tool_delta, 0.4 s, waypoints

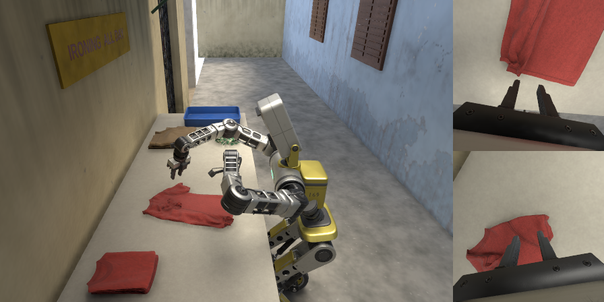R -260 815 1344, -25 94 23, 68 0 73, 36. L 15 816 1143, 0 100 -2, 14 2 99, 36. Base. Camera 923, 0 45 89, 100 1 0

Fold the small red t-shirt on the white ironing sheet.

R506516514499500503500 L500557505506500503500 B500500500
